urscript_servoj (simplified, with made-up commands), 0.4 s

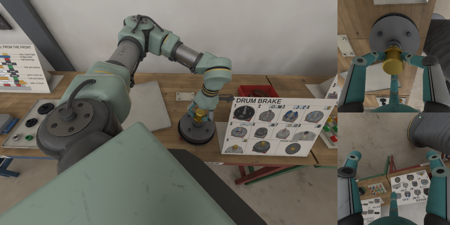R joints -10 122 25 109 -92 110 84, 363 -406 459, 0 0 -100, 0 100 0, 142, tips 0 -82 147, 71 41 147, -71 41 147. L joints 90 47 -102 122 -128 99 -60, 415 219 182, 1 4 -100, -26 -96 -4, 41, tips 0 25 145, 23 -16 147, -28 -14 147. Torso joints 495. Base. Head 48 54. Camera 75 53 681, 39 44 -81, 74 -67 0
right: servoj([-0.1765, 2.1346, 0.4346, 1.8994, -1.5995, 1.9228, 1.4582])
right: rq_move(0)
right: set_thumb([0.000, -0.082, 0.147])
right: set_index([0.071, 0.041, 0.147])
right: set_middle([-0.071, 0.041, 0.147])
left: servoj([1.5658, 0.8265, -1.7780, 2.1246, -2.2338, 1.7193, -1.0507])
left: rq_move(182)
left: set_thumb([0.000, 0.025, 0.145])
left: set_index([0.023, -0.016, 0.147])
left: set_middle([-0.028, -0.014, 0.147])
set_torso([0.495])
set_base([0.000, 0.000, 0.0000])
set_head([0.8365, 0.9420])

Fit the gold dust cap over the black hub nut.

right: servoj([-0.1750, 2.1332, 0.4337, 1.9002, -1.6000, 1.9233, 1.4577])
left: servoj([1.4879, 0.7996, -1.7988, 2.0763, -2.2886, 1.6576, -1.0260])
left: rq_move(209)
left: set_thumb([0.000, -0.008, 0.125])
left: set_index([-0.019, 0.011, 0.111])
left: set_middle([0.019, 0.011, 0.111])
